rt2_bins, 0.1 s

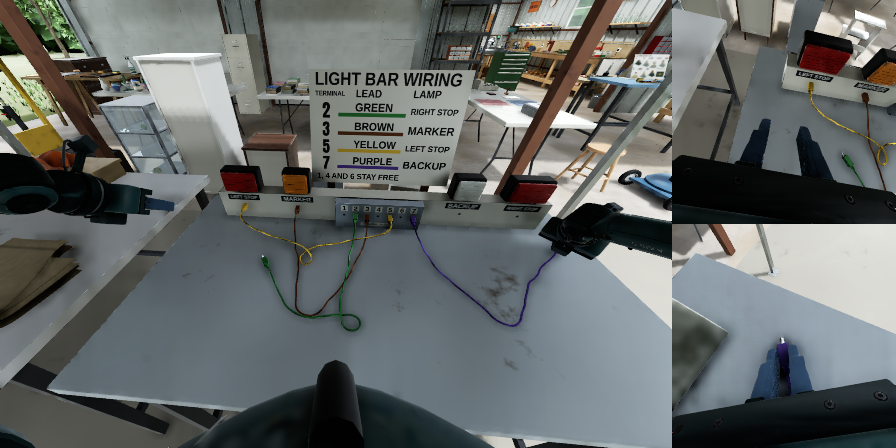R 557 -629 17, 39 -51 -77, -80 -60 -1, 12. L 522 387 186, 73 -10 -67, -14 -99 0, 34. Base. Head 0 40. Camera 114 0 473, 77 0 -64, 0 -100 0

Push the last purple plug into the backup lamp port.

0 128 128 132 128 128 128 255 128 128 128 128 128 128 177 128 128 128 128 128
